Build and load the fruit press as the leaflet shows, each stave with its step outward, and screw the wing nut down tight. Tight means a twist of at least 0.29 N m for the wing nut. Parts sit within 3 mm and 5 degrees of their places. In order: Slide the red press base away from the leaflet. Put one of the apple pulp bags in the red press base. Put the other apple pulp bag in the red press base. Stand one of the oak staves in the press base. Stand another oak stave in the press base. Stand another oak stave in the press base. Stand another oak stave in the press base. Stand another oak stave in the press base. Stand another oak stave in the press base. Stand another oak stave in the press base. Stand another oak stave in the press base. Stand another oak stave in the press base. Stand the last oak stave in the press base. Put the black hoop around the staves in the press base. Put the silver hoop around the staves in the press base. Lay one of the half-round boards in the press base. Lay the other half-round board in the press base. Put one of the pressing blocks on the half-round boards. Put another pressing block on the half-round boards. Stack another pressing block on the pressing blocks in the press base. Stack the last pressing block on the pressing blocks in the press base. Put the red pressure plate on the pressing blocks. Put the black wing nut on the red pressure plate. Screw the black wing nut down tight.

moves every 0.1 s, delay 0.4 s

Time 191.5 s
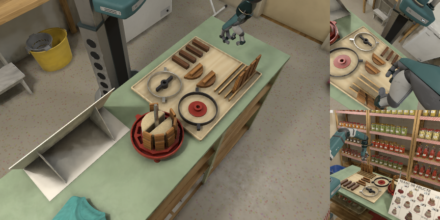C556 R572691454529589465437546562023t517521606i516573608m506544574e505609503

R506528496
R502522500
R501512501
hold
R500500500
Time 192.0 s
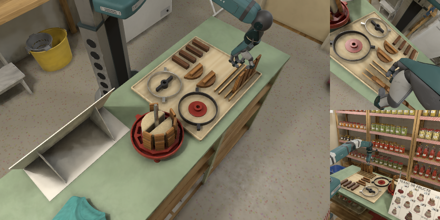C556 R582710444534587464437550560024t516520606i516573608m506544574e512635496

hold
R500501499
R500505500
R499511501
R499519501
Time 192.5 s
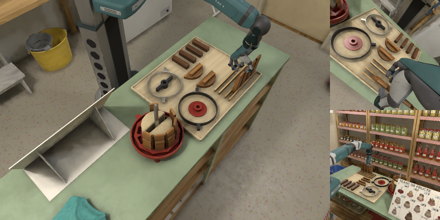C556 R582713444534587464437550560024t516520606i516573608m506544574e512636496

R500523500500499499500i500499500
R500522500
R499518500t501504500i501496500
R499512500t500503499i500498499m500500499
R500508499t500504500i500497500m499500500
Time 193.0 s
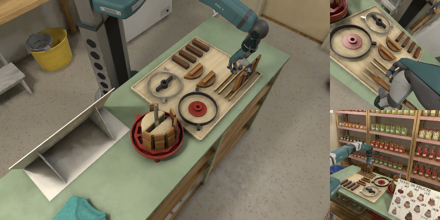C556 R582720444535586464437550559023t516520606i516573608m506544574e512639496

Rt500501500i500498500m500499500
R500502500t500501500m500500501
Ri500498500m501500500
Rt500503500i500498500
Rt500501500
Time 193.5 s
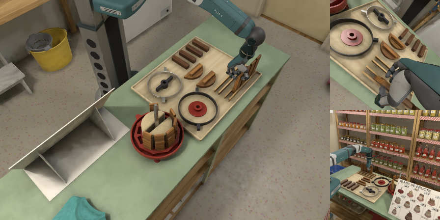C556 R582727444535586464437551559018t517524606i517569608m506544574e512643496

R500500500t500502500i500499500m499500500
Ri500498500
Rt501503500i501495500
Rt501504500
Rt501504500i501495500
Rt500499500i500499500
Rt500501499i500497499m500500499
